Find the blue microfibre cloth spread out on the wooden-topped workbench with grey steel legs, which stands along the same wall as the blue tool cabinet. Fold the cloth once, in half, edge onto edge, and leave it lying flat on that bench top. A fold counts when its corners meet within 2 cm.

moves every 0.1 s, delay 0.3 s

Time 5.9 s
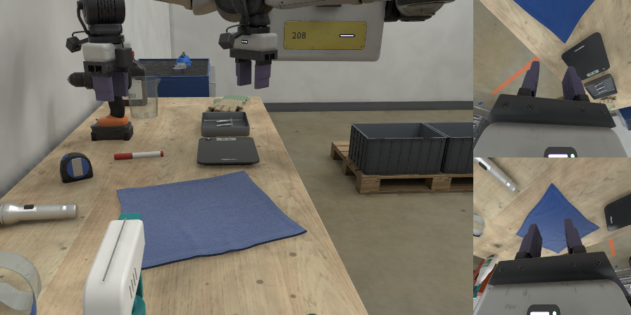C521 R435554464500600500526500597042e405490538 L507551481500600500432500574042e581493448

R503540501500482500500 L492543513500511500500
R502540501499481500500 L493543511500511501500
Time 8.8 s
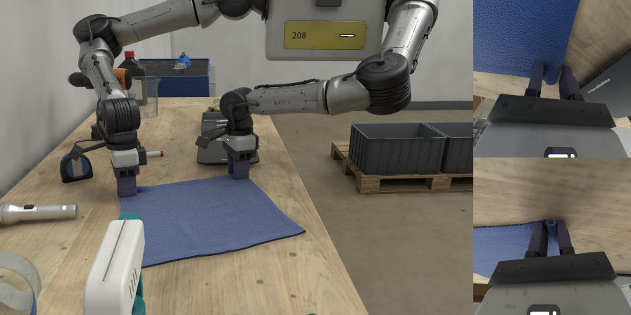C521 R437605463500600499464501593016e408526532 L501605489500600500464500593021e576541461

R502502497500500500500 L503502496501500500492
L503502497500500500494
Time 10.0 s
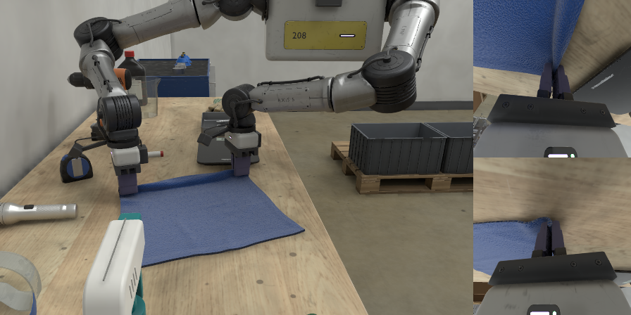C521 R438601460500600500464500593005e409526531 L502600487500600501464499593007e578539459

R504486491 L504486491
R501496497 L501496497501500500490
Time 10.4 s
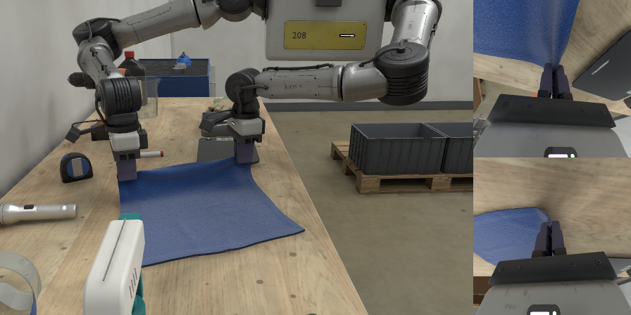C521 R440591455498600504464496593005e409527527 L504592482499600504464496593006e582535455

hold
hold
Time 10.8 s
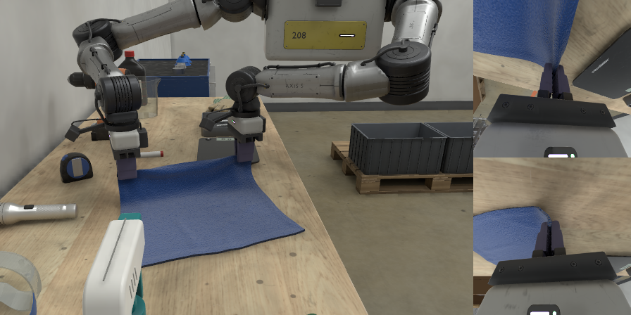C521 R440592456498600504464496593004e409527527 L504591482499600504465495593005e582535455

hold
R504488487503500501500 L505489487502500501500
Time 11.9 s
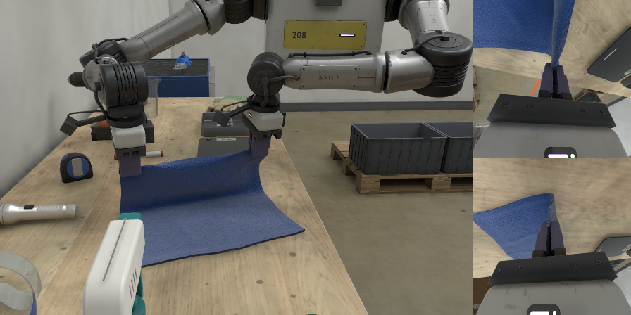C521 R449581432493598520465479591004e424537496 L513580458493598520465479591004e599530448

R512522467504500502500 L513524467505500502500
R510528472504500502500 L510529472504500502500
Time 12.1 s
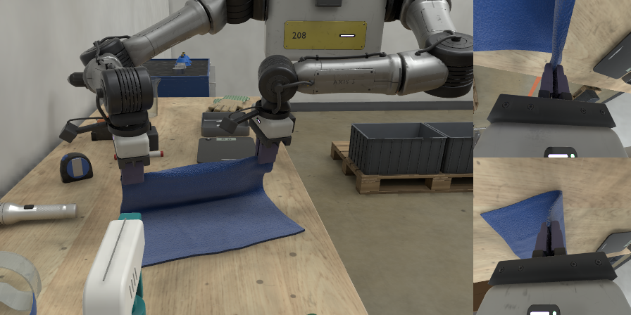C521 R452582423491596525466473590004e430535485 L516582449490596525466474590004e602531448

R507529481 L507529481
R504527488 L505526488
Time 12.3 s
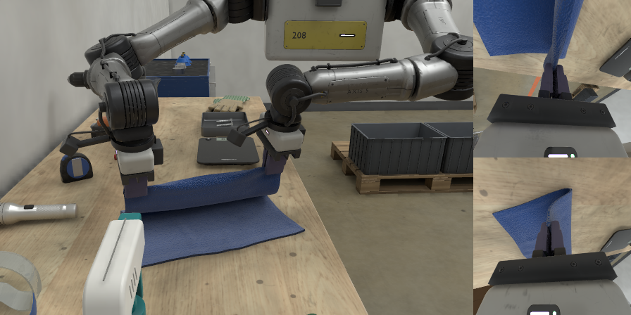C521 R455585415489595529466469589004e437535477 L519586441489595529467469589004e603533448

R501524494 L502522494
R501521497 L500519498
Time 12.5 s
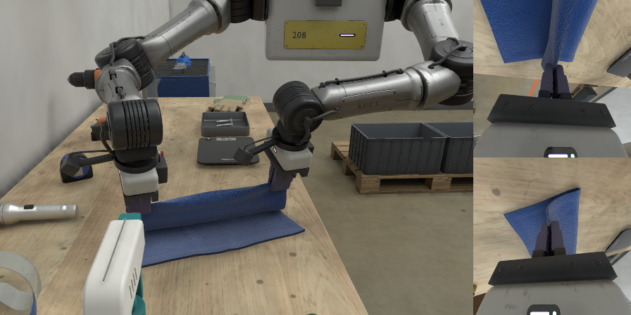C521 R457592409488594532467466588004e444537472 L522592436488594532467466588004e602536450

R501512499 L500512499
hold
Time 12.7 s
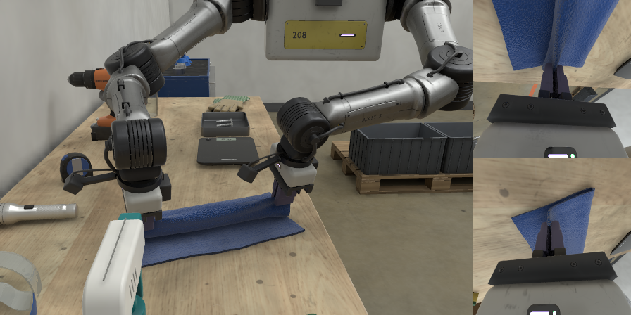C521 R458597407488594532467466588004e448539471 L523597434488594532467466588004e602538451

hold
L500500500501500500500
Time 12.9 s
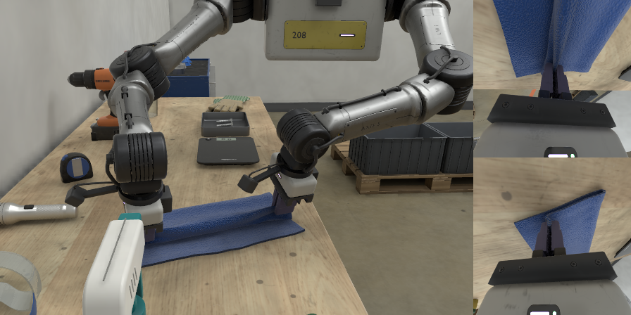C521 R458601406488594532467466588004e449540470 L523601433488594531467466588004e601539452

hold
L500500501
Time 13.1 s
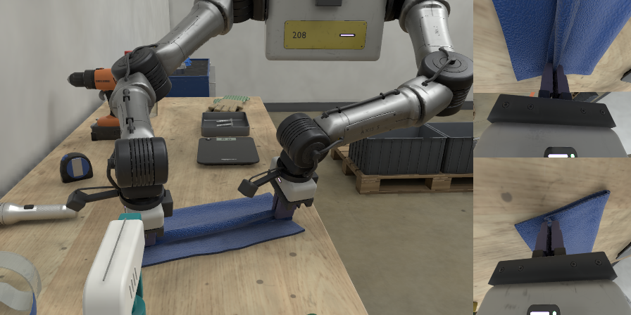C521 R458601406488594531467466588004e449540470 L522602433488594531467466588004e601539452

R499500500501500500528 L500500501500500500528
L500499500
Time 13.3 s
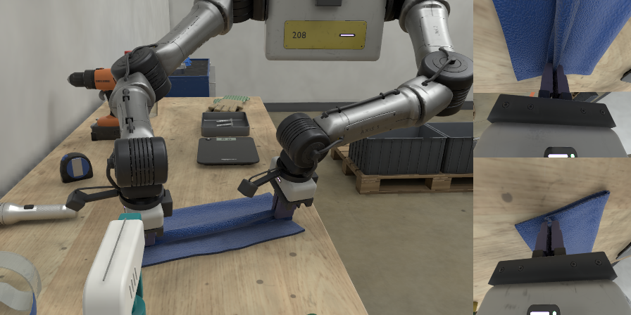C521 R458601407488594531467466588004e449540470 L523602433488594532467466588004e601540452

R501499499 L501499499
L500499499
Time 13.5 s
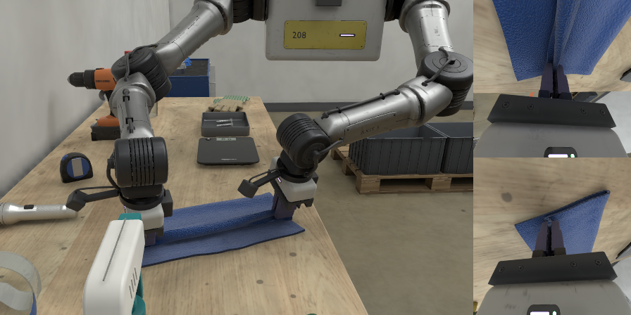C521 R458601407488594531467466588004e449540470 L522601433488594532467466588004e601540452

R500499500
R500499500 L500499500
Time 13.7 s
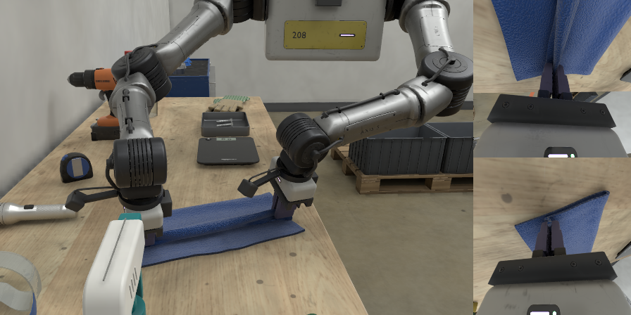C521 R458601406488594532467466588004e449540470 L523601433488594532467466588015e601539452

R500498498500500500514 L501498498500500500508
R502495494 L503495494
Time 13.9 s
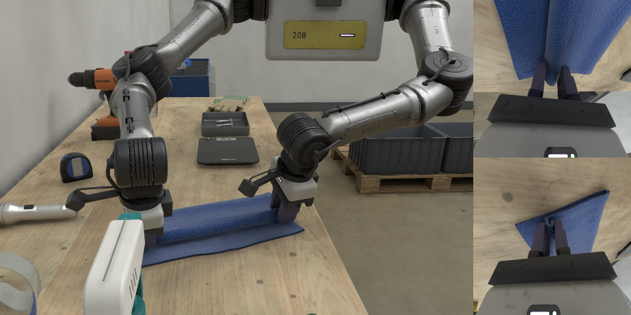C521 R458601406488594532467466588022e449540470 L523601433488594532467466588032e601539452

R504491490499500500511 L504491490500500500511
R505488487498500499500 L504488487499500500500
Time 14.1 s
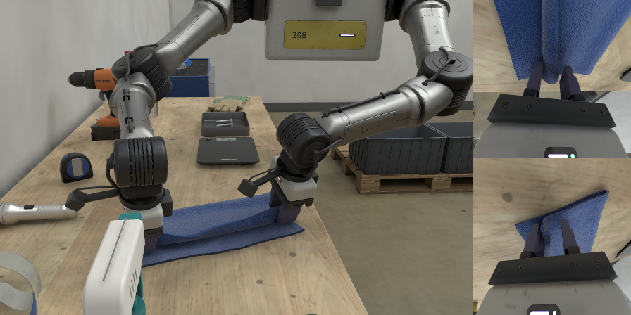C521 R458601406488594532467466588037e450540470 L523601433488594532467466588037e601539452

R505486487497500499518 L505486487497500499518
R505482487493500498500 L505481487492500497500e505481491
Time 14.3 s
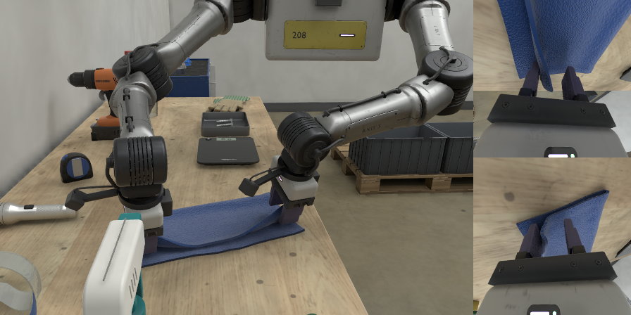C521 R459599405488594532467466588045e451539468 L523600431488594532467466588045e601538451

R505476487489500496522 L504476488488500495522
R503470490487500495500 L503470490487500495500
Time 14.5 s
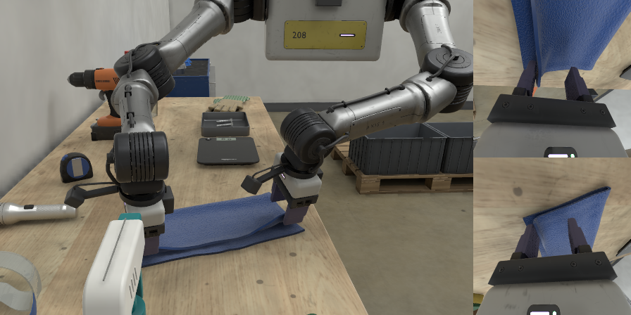C521 R460597402489595530467468589056e452537467 L524597428488594531467467588056e602536450

R501466494487500495518 L502466494488500495518
R501463498490500496500 L502463497491500496500
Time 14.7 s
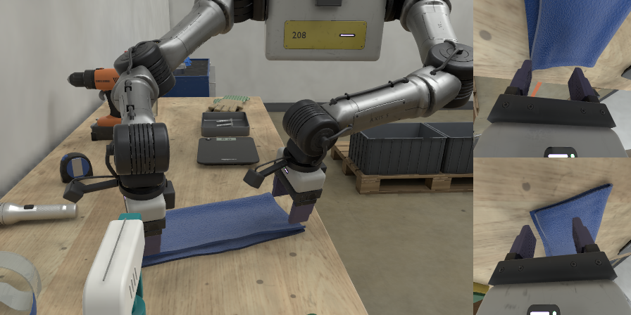C521 R461592399490597524466474590072e449536468 L526592426491597524466475591072e603531448

R500463500494500497500 L500464500494500498500
R500477500 L500477500
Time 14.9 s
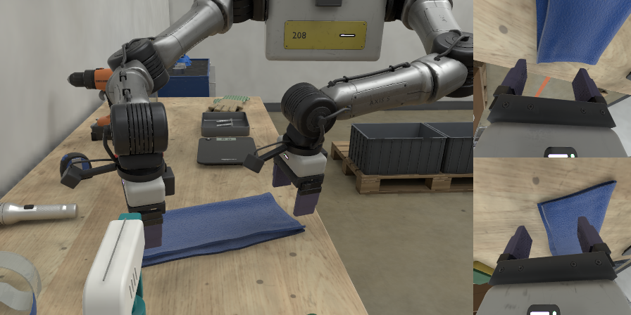C521 R462585397494599514465485592087e444534471 L526585424494599514465485592087e604525446

R500493500 L500492500
R501500501500500500500
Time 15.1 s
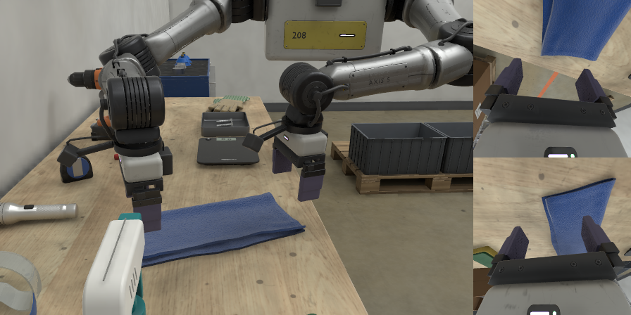C521 R462577397497600507465492593094e441532472 L526577423497600508465491593094e605521444

hold
hold
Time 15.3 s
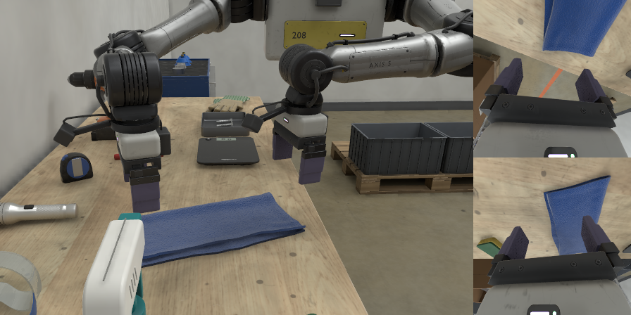C521 R462573397497600506465493593094e440531472 L526573423497600506465493593094e606520444

hold
hold
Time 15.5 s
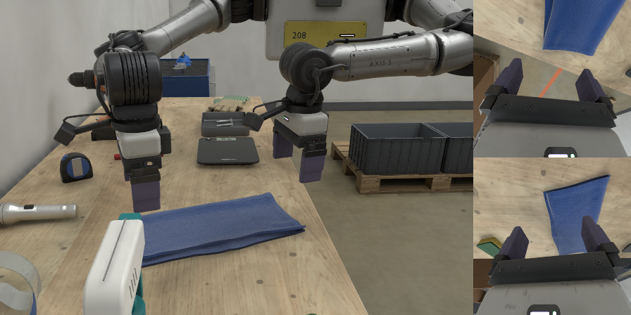C521 R462573397497600506465493593094e440531472 L526573423497600507465493593094e606520444

hold
hold
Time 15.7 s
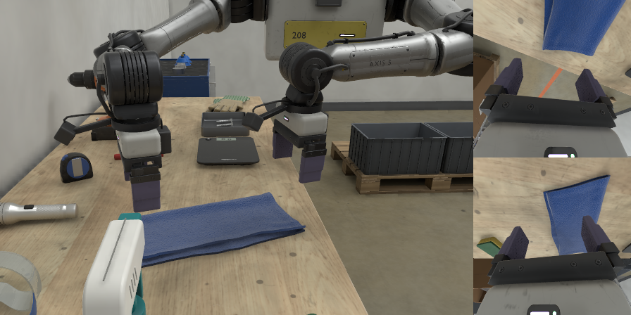C521 R462573397497600506465493593094e440531472 L526573423497600507465493593094e606520444

hold
hold
